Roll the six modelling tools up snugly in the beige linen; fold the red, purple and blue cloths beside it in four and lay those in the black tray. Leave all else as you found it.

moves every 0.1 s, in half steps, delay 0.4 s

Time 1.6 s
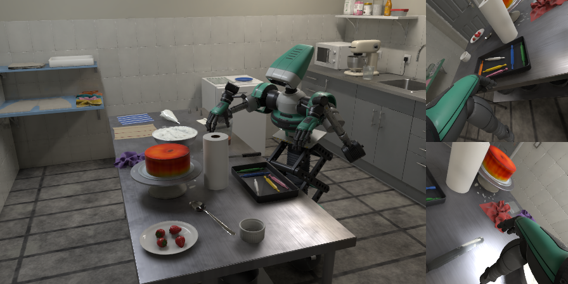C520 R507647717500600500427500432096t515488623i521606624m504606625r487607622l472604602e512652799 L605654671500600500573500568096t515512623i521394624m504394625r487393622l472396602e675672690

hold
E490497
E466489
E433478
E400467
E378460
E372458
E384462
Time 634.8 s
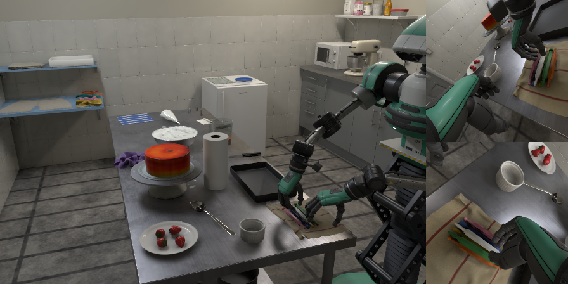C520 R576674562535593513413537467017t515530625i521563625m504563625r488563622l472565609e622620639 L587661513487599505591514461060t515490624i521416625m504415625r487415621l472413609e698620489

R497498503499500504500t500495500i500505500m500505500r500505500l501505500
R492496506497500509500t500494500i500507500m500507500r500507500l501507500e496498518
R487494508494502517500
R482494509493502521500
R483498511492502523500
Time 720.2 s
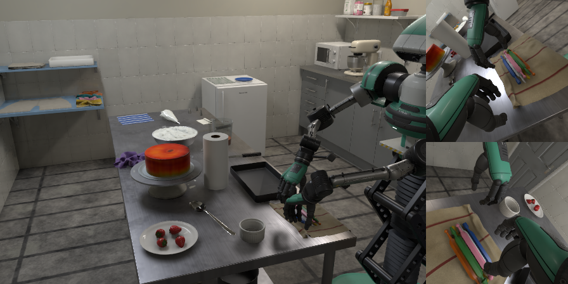C520 R574670563500600500434500425055t515512625i521581626m504584625r487585622l472587609e620618661 L574671524500600499533499406036t515479624i521428625m504427625r487427622l472425609e659608513

R479496512498466499500t500502499i500497499
R481498512500466500500t500501500i500500499
R483498513500466500500i500501500
R483502513500466500500
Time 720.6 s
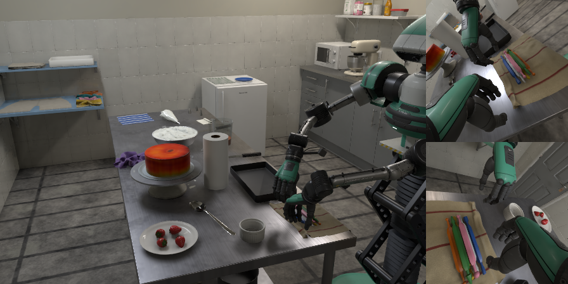C520 R569668566500600500454500411039t515520625i521573626m504575625r488575622l472577609e619614662 L574671524500600499533499406036t515479624i521428625m504427625r487427622l472425609e659608513

R483504513500464500500
R483506513500464500500
R483506513499466502500
R483506513499466502500
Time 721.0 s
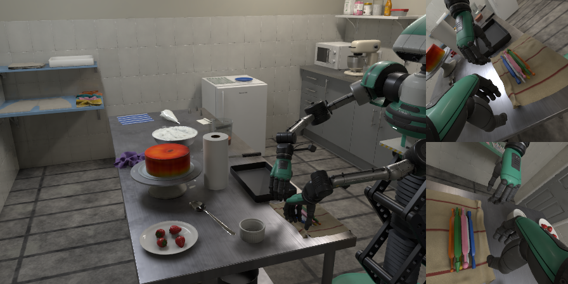C520 R565668569500600500477500403037t515521625i521572625m504573625r488573622l472575609e617613660 L574671524500600499533499406036t515479624i521428625m504427625r487427622l472425609e659608513

R483506513500466500500
R483506513500466500500
R485508514502466501500
R488506511502472501500
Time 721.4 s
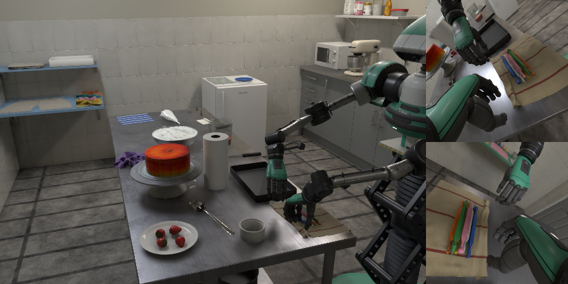C520 R561669572500600500506500400037t515521625i521573625m504573625r488573622l472575609e616612654 L574671524500600499533499406036t515479624i521428625m504427625r487427622l472425609e659608513

R492504506500480500500
R497502503500490500500
R499500502
hold
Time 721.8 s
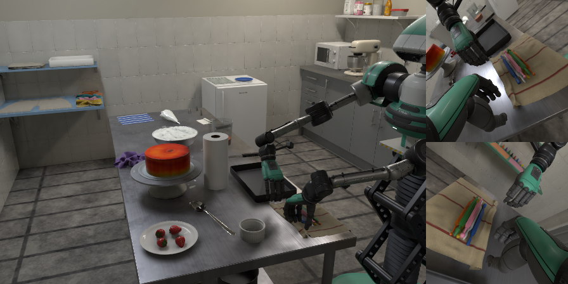C520 R558671574500600500529500404037t515521625i521573625m504573625r488573622l472575609e614608643 L574671524500600499533499406036t515479624i521428625m504427625r487427622l472425609e659608513

hold
R503498499500508500500t500498500i500502500m500502500r500502500l500503500 L502500501t500498500i500503500m500502500r500503500l500502500
R508498496500516500500t500492500i500508500m500508500r500508500l501507500 L504502501t500492500i500509500m500508500r500508500l500508500
R512496496502524501500t500487500i500513500m500513500r500513500l500513500e503514552 L507504505t500488500i500512500m500512500r500511500l500512500
R515496495502530501500t500484500i500516500m500516500r500514500l501512500e504512556 L509506505t500497500i500502500m500501500r500505500l501506500
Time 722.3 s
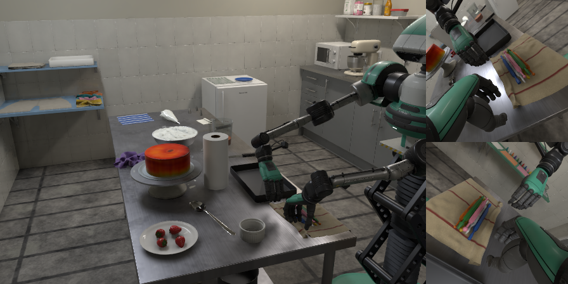C520 R557671575500600500533500406037t515521625i521573625m504573625r488573622l472575609e614607640 L574671524500600499533499406036t515479624i521428625m504427625r487427622l472425609e659608513

R517494493500534500500r500511500 L509506503t501492498i500504498m500502499r500505500l501505500
R518494491498536499500l501503499 L509506503t500498500i500502500m500503500
R518492490499536502500l500503499 L509504503t500499500i500502500m500502500
R518494490500534500500l499503499 L508506503t500497499i500503500m500501500
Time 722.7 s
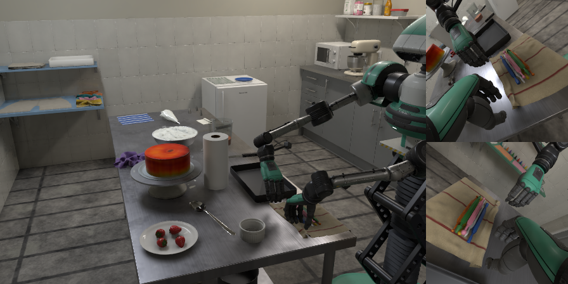C520 R559671574500600501520501402056t515511625i521583626m504583625r487583622l472586609e615610650 L574671525500600499533499406018t515470624i521437626m504436625r487436622l472434610e660610512

R518494491500534500500 L508506503t500501500i500499500
R516494491500536500500 L507506505t500497500i500502500m500501500
R518496490500536500500 L507506505502500501500t499502501i500500501
R521498488500536500500 L507506505t499500500i500501500
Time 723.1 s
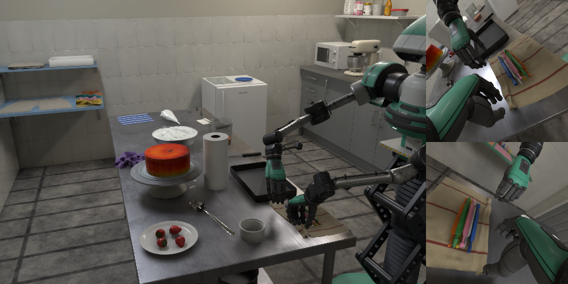C520 R563669572500600501492501400074t515502625i521591625m504591625r487592622l473593608e616612659 L576673526500600499533499406014t515467624i521439625m504437625r487439622l473437610e662612510

R522500486500534500500 L509506505t500495499i500504499m500502500
R522504486500534500500 L507506505t501500500i500501499m500499500
R522506485500536500500 L507508505t501497500i500502500m500501500
R524504485498536499500 L507508505t500503501i500498501
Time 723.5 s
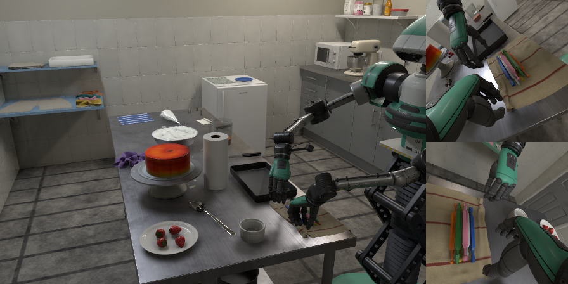C520 R567669570500600501466501406074t515502625i521591625m504591625r487592622l472593608e618613663 L578674527500600500533500406013t515467624i521440626m504438625r487439622l473437610e664614510

R525502483500536500500 L507508505
R525502483500536500500e506512489 L505508504i500498500
R525504483500534500500 L507506505
R522504485500534500500 L507506505
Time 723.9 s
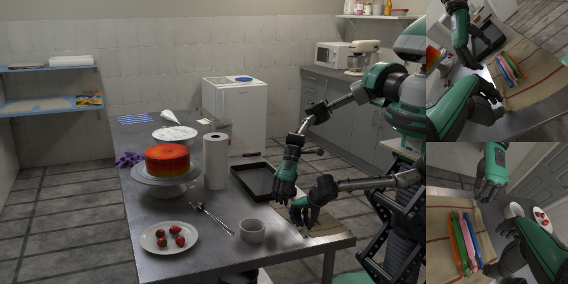C520 R571670567500600501446501416074t515502625i521591625m504591625r487592622l472593608e619615664 L579676528500600500533500406009t516464624i521442625m504438625r487439622l473437610e666615509

R522504485500536500500 L507508505
R524502485500536500500 L507508505
R522504485500534500500 L509508505
R522508486500530500500 L507508505
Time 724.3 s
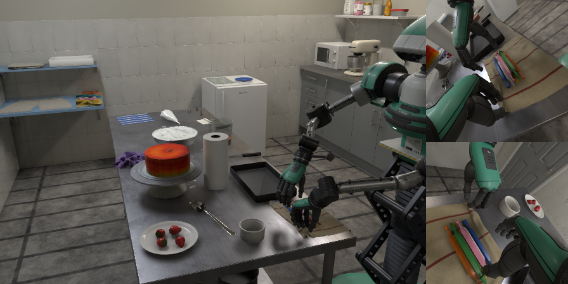C520 R576670564500600500427500432074t515502625i521591625m504591625r487592622l472593608e621618661 L580677528500600500533500406012t515467624i521440625m504439625r487439622l473437610e667617509

R517514489499524502500 L506508502
R512522491502518501500 L506506502
R508526494502514501500 L505506504
R508526496500512500500 L503508503
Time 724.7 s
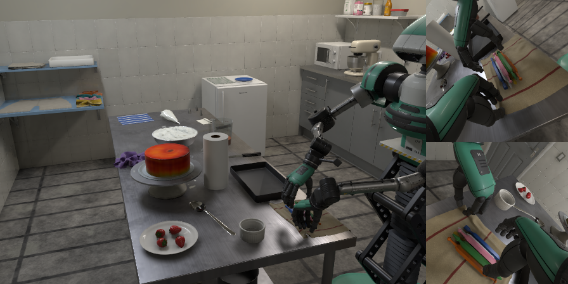C520 R580671560500600500412500453074t515502625i521591625m504591625r487592622l472593608e623622655 L582679529500600500533500406012t515467624i521440625m504439625r487439622l473437610e668618508

R507522498500508500500 L502506501
R505516498500506500500 L502504501
L502500501
hold
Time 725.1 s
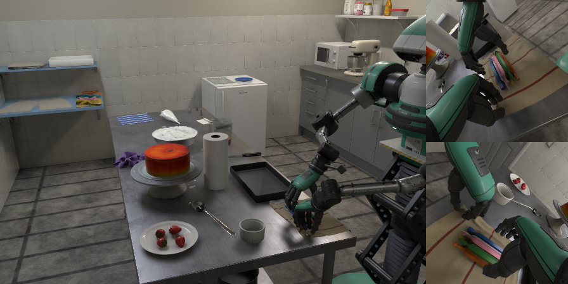C520 R583676559500600500406500465074t515502625i521591625m504591625r487592622l472593608e625625651 L583681530500600500533500406012t515467624i521440625m504439625r487439622l473437610e669619508

hold
hold
L499502502
L499508502
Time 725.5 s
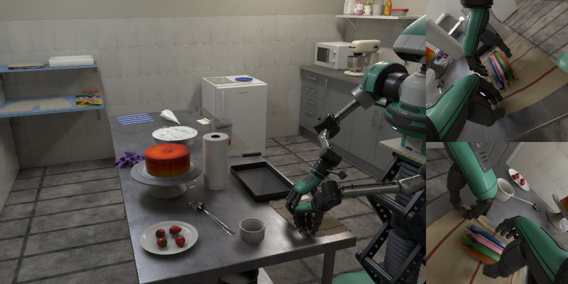C520 R583679559500600500405500468074t515502625i521591625m504591625r487592622l472593608e626626650 L583681530500600500533500406012t515467624i521440625m504439625r487439622l473437610e670619508

L499510502500502500500
L499510502
L499506502
L500504500
hold
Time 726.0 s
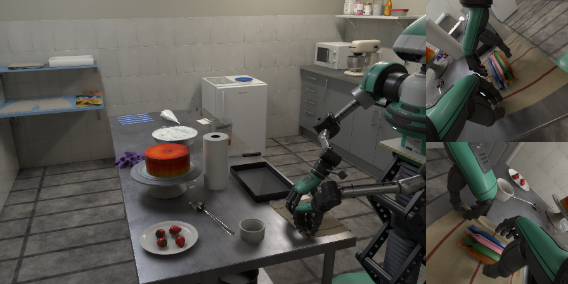C520 R583679559500600500405500468074t515502625i521591625m504591625r487592622l472593608e626626650 L583683530500600500533500406012t515467624i521440625m504439625r487439622l473437610e669620509

hold
Lm500501501
hold
Lt499500500
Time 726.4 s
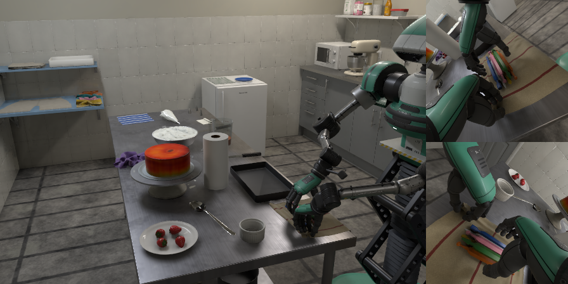C520 R584678559500600500405500468074t515502625i521591625m504591625r487592622l472593608e626626650 L583683530500600500533500405012t515467624i521440625m504439625r487439622l473437610e669620509

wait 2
Lm500499500
R500502500r500497500l500497501
R499506497t500504500i500498500m500499500
R499510496t500501500m500498500r500499500
R501510496t500501500i500499500m500499500r500499500 Lm499499500
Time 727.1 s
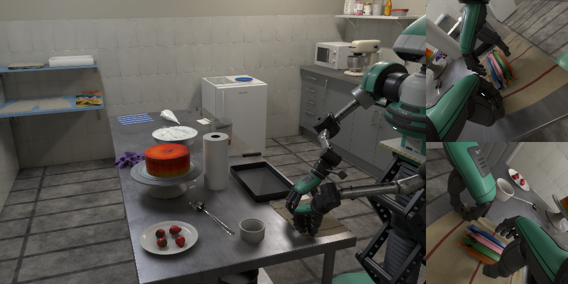C520 R583678559500600500405500468074t515502625i521591625m504591625r487592622l472593608e626626650 L583683531499600500533500405012t515467624i521440625m504441625r487439622l473437610e669620509

R501510498t500505500i500497500m500497500
R500508500t500500499i500499500m500499500
R498506499t500504500i500497500m500498500
R500506500t500499500i499500500 Lt501501500
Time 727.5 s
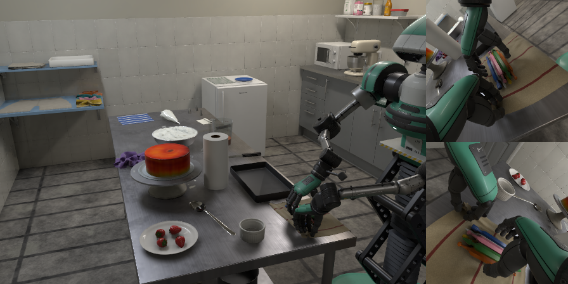C520 R584680558500600500405500468071t515504625i521590625m504590625r488589622l472590609e626627650 L583683531500600500533500405012t515466624i521440625m504440625r487439622l473437610e669620509

R500504500i499500500
Ri500501500 Lm501499501
hold
R500500500
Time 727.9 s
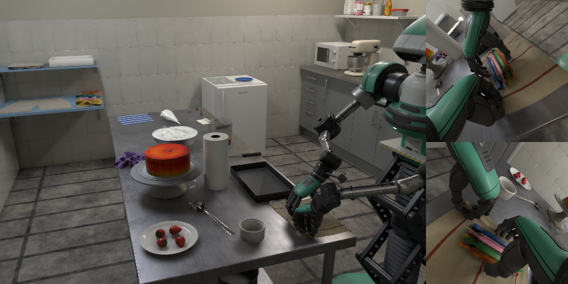C520 R583682558500600500405500468065t515507624i521587625m504588625r488589622l472590609e627627649 L583683530500600500533500405012t515466624i521440625m503439625r487439622l473437610e669620509

Lt500500501
hold
R502500501
R504500501
R505500504
R505500504e496494505
R506500502 Lt500501500
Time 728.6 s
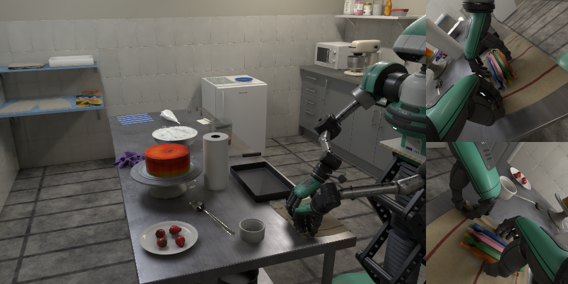C520 R583682558500600500405500468067t515506625i521588625m504588625r488589622l472590609e627627650 L583683530499600500533500405012t515466625i521440625m504439626r487439622l473437610e669620509

R504498501 L500502500m499500500
R506500502501500498500
R506500502 Lt499501499
R506500502
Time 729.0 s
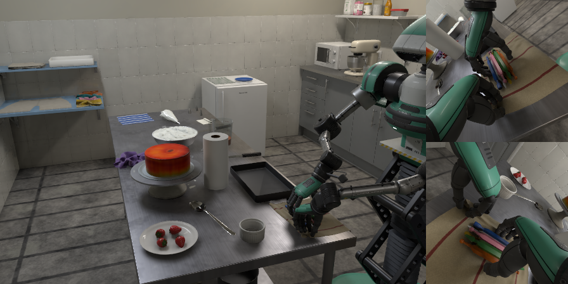C520 R584682559499600500405500468067t515506625i521588625m504588625r488589622l472590609e626627650 L583683530500600500533500405012t515466625i521440625m504439626r487439622l473437610e669619510

R504500501 Lm501500500
R504500501
R506500502
R507500505 Lt501498500i500501500m500501500r500504500l500504500
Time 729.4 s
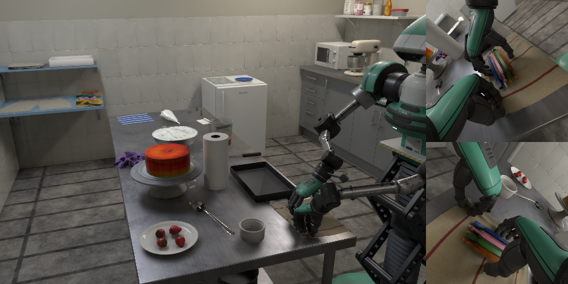C520 R586682559500600500405500468067t515506625i521588625m504588625r488589622l472590609e627627651 L583683530500600500533500405012t515467624i521440625m503440625r487439622l473437610e668619510

R505500504500502500500 L502502501t501494498i500503499m500502499r500506500l500506500
R503500503 Lt501493498i500504499
R504500501
R504500501 Lt500498500m500501500
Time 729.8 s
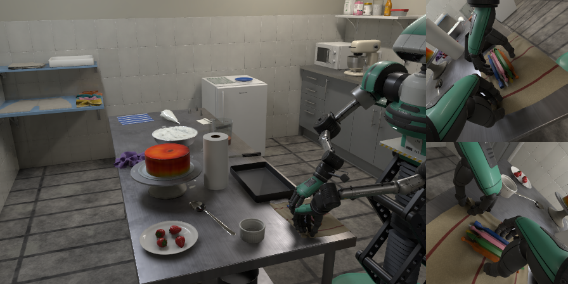C520 R587682559500600500405500468067t515506625i521588625m504588625r488589622l472590609e627627652 L583683530500600500533500405012t515467624i521440625m504440625r487439622l473437610e668619510

R504500501
Lt499506502i500496501m500498501r500494500l500495500
L500502500i500495501m500497501
Li500495501l500495500
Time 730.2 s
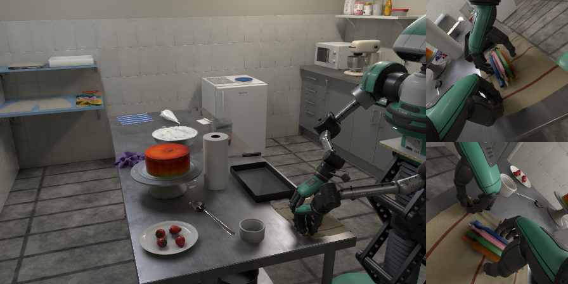C520 R587682560500600500405500469067t515506625i521588625m504588625r488589622l472590609e627628652 L583684531500600500533500405003t516461622i521444624m504442624r487445622l473443610e669619510

Lt500503501i500495501m500497501
L500502500t500504501m499497501
hold
Lt500504501i500497501m499498501
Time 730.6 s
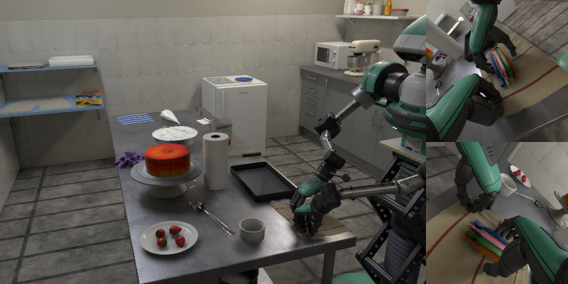C520 R588682560500600500405500469067t515506625i521588625m504588625r488589622l472590609e627628652 L583684531500600500533500405008t515464623i521442625m504441625r487440622l473439610e669619510

hold
L500502500
Li500498501m500499501
Rm500501500 Lm501499501
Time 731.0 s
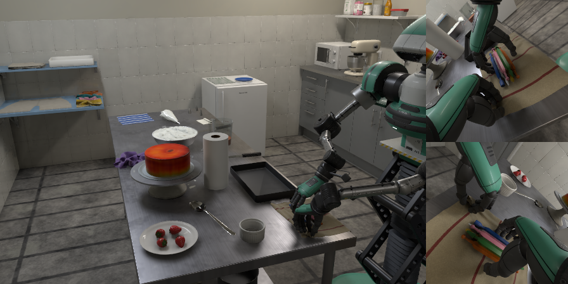C520 R588682560500600500405500469067t515506625i521588625m504588625r488589622l472590609e627628652 L583684531500600500533500405012t515466624i521439625m503439625r487439622l473437610e669619510

Rm500501500 L500504500
Rm500500499 L500506500t500503501i500499501
Rm500499500 Lm500499501
Lt500503501
Lt500503501
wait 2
R502500501
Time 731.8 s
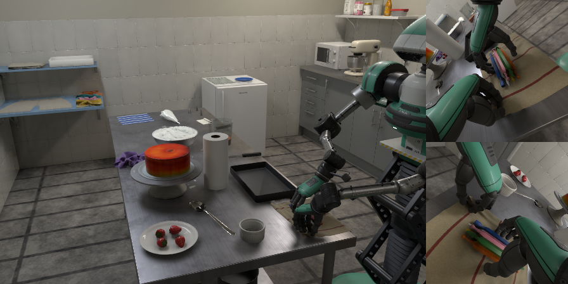C520 R588682560500600500405500469067t515506625i521588625m504588625r488589622l472590609e627628652 L583683531499600500533501405012t515467624i521440626m504440626r487439622l473437610e668619510

R504500501500498500500
R506500500
R506500500
R504502499500498500500 Li500497500
R504502501
R504500501 Lt499504500
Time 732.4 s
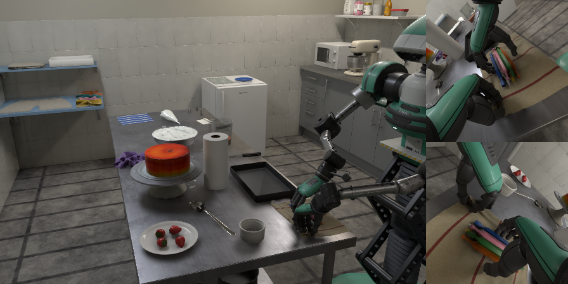C520 R588682560500600500405500468067t515506625i521588625m504588625r488589622l472590609e627628653 L583683531499600500533500405012t515467625i521440626m504440626r487439622l473437610e668619510

R504500501
R504500501500498500500 Li501499500
R504500501 Li501499500m499498500
R504500501
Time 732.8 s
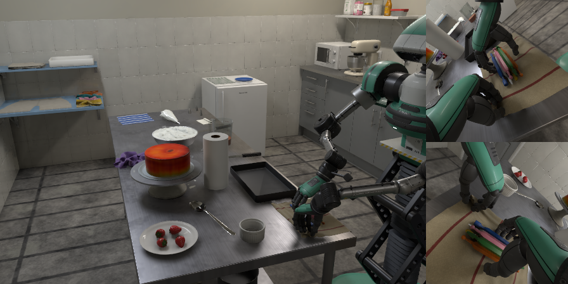C520 R590682560500600500406500467067t515506625i521588625m504588625r488589622l472590609e628628653 L583683531499600500533500405012t515466625i521439626m504440626r487439622l473437610e668619510

R504500501501498498500 Li500499500
R506500500 L501506498
Lt500502501
R506500500 Li500500501
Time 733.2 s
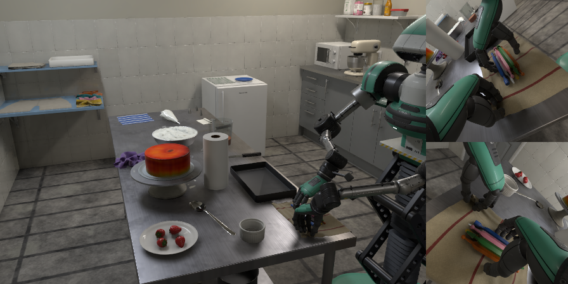C520 R591682561500600500406500466067t515506625i521588625m504588625r488589622l472590609e628628654 L583684531499600500533500405013t515467624i522439625m504440625r487439622l473437610e668619510

R506500500500498500500
R506500500 Lm501500501
R504500501
hold
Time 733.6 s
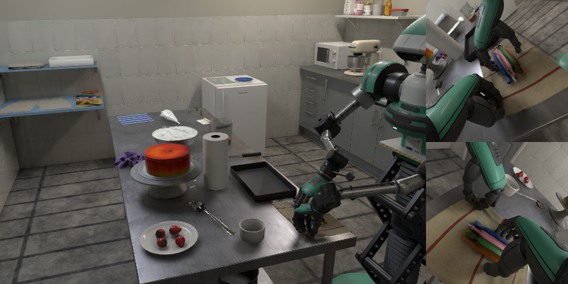C520 R592682561500600500406501465067t515506625i521588625m504588625r488589622l472590609e628628654 L583684531499600500533500405013t515467624i521439625m503439625r487439622l473437610e668619510

R500500500 Li499500500
hold
hold
R503500499
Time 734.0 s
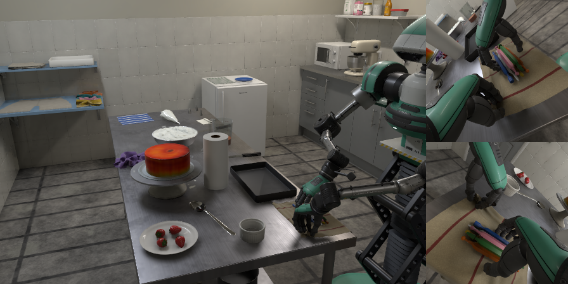C520 R593682561500600500406500465067t515506625i521588625m504588625r488589622l472590609e628628655 L583683531499600500533500405013t515467624i521440626m504439625r487439622l473437610e668619510

R504500499500504500500 Li500499500
R504500499
R504500501500504500500
R502500501500506500500 Lt499501501m499500500
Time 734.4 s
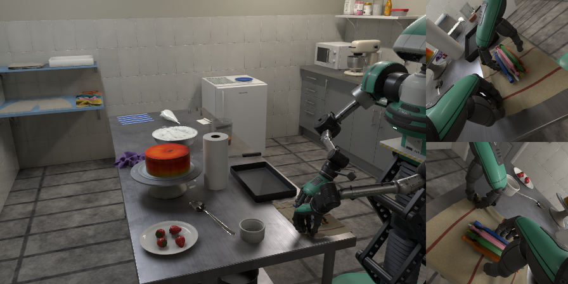C520 R593682561500600500406500465067t515506625i521588625m504588625r488589622l472590609e628628655 L583683531499600500533500405013t515467624i520440626m504440625r487439622l473437610e668619510

R503500499500506500500 Li501499500
R503500499500506500500
R504500499 Li501500500
R504500499500504500500 Lt499502500i500501500
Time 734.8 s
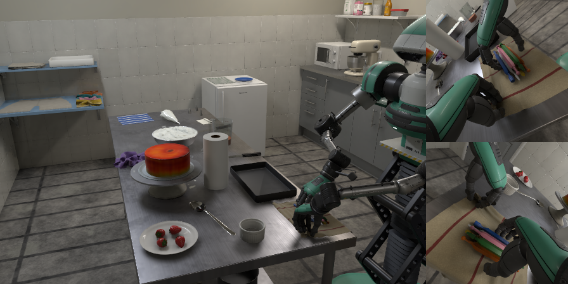C520 R594682561500600500405500468067t515506625i521588625m504588625r488589622l472590609e629629655 L583683531499600500533500405012t515467625i521440625m504440625r487439622l473437610e668619510

R504500501500504500500
R502500501 Lm501500500
R500500500500502500500
Lt499502500
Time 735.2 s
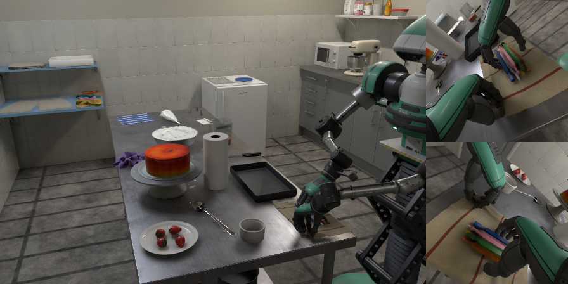C520 R595682561500600500404500471067t515506625i521588625m504588625r488589622l472590609e629630654 L583683531500600500533500405012t515466625i522439625m503440625r487439622l473437610e668619510

hold
Rt500496500i500503500m500503500r500503500l500503499 Lt499505500i499497500m500497500r500498500l500497500
Rt500492500i500507500m500507500r500507500l500506498 L503504499t499511500i499491500m500490500r500492500l500492500
R499500497l500506498 L503502499t499517500i499485500m500484500r500491500l500488500
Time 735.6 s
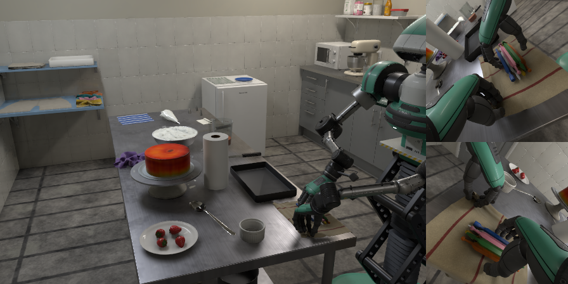C520 R595682561500600500404500473067t515506625i521588625m504588625r488589622l472590609e630630654 L583683531500600500533500405012t515467625i521440625m504440625r487439622l473437610e668619510

R499498497 L501498498t500518500i500484500m500485500r500491500
R498498499 L500496500t500515500i500487500
R498496499 L500490500m499500500r500497500
R499492502 L499488502t500497500i501503500m500504500
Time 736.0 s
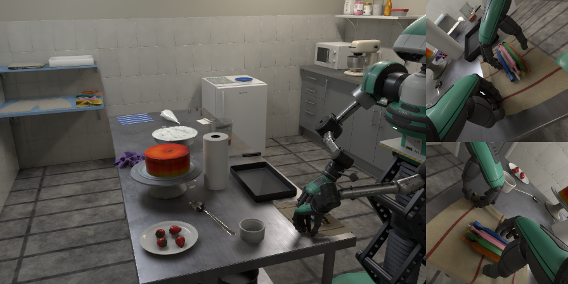C520 R595682561500600500404500473079t515500625i521594626m504594625r487595622l472595607e630630654 L583684531500600500533500405025t514473624i520434625m504432625r487433622l473430610e669619509

R502486501 L500486500t501493500i501506500
R500482500 L500484500
R500478500 L501482498t500496500
R500476500 L501484498
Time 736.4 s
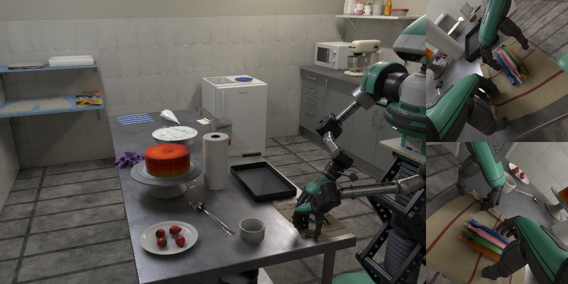C520 R595681561500600500404500473082t515498624i521595625m504595625r487596622l472596607e629630653 L583682530500600500533500405048t514486624i521422625m504425625r487427622l473425610e669619509

R500484500 L501490498
R500494500
hold
hold
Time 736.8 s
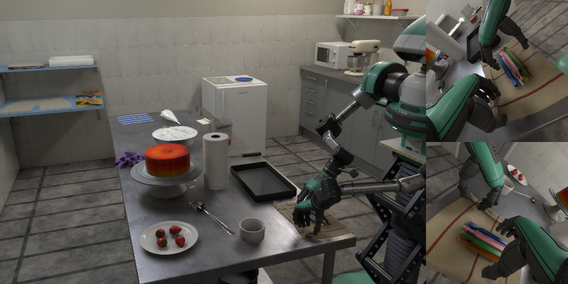C520 R595676561500600500404500473082t515498624i521595625m504595625r487596622l472596607e629629654 L583679530500600500533500405037t515479624i521427625m504427625r487427622l473425610e670619508

R497492501500496500500 L498494499
R495484502500492500500 L496490499
R490476505500486500500e484482516 L494486498
R487474508500480500500 L494486500501500498500
R480478508500474500500 L494486500
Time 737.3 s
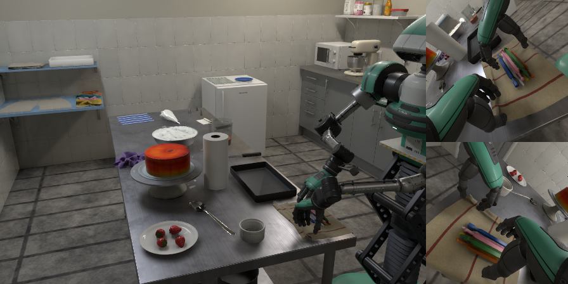C520 R595676561500600500404500472082t515498624i521595625m504595625r487596622l472596607e628629654 L583678530500600500533500405037t515479624i521427625m504427625r487427622l473425610e669619507

R478488509500472500500 L494490498
R483494507500482500500
hold
R500500500
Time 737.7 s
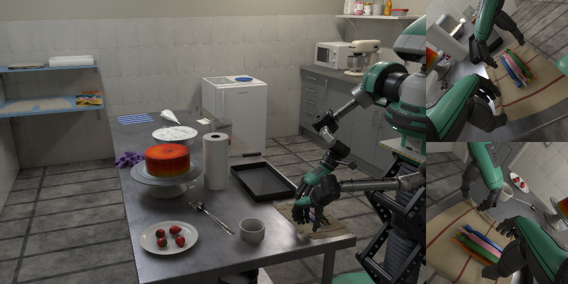C520 R592671562500600500409500459082t515498624i521595625m504595625r488596622l472596607e625625658 L582675530500600501533500405037t515479624i521427625m504427625r487427622l473425610e668617508

hold
hold
hold
hold
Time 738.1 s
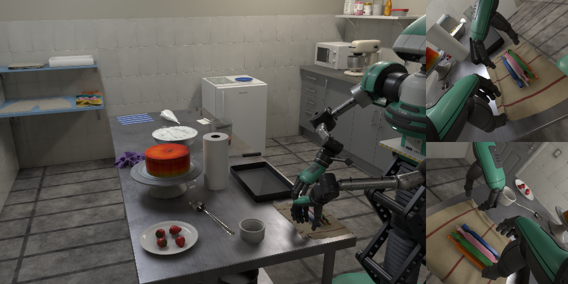C520 R590670563500600500412500452082t515498624i521595625m504595625r488596622l472596607e624623660 L581675529500600500533500405037t515479624i521427625m504427625r487427622l473425610e668617508

R502502501500498500500
hold
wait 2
R487496506500488500500t500505500i500495500m500495500r500496500l500495502 L498496499497500501500
R477492511500474500500t500511500i500489500m500489500r500490500l500490503 L496494499497502501500
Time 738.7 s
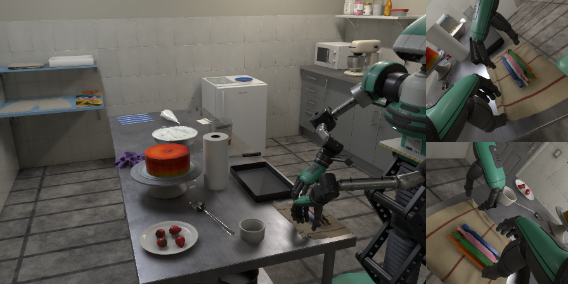C520 R590671563500600500413500451082t515498624i521595625m504595625r488596622l472596607e624623660 L581675529500600500533500405037t515479624i521427625m504427625r487427622l473425610e668617508

R472492514500466500500t500511500i500488500m500488500r500489500l500489502 L494494498
R472494514500466500500t500511500i500489500m500488500r500489500l500489500 L496496499
R472494514498466499500t500510500i500488500m500488500r500489500l500493499 L496496499
R473496512498464499500t500510500i500490500m500495500r500489500l500493499 L494496498500502500500
R471496511500464500500t500508500i500495500m500495500r500495500 L495496496
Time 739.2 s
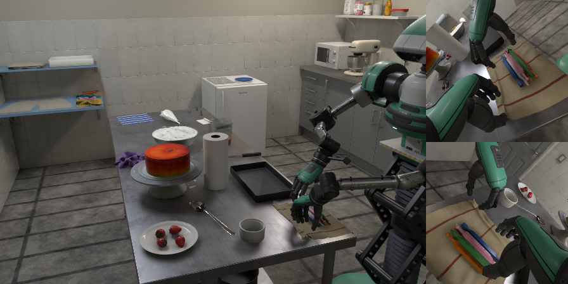C520 R587670565500600501419500441067t515505625i521587626m504587625r488589622l472587610e623621664 L581674529500600499532499405037t515479624i521427625m504427625r487427622l473425610e667616508

R471496511500466500500t500503500i500497500m500497500r500496500 L495496496500502500500
R472496514500466500500t500499500m500499500 L497496497
R473498512500466500500t500504499i500496499m500498499e488476504 L497494497500502500500
R473496512498466499500t500502500i500500499m500499500 L497494497
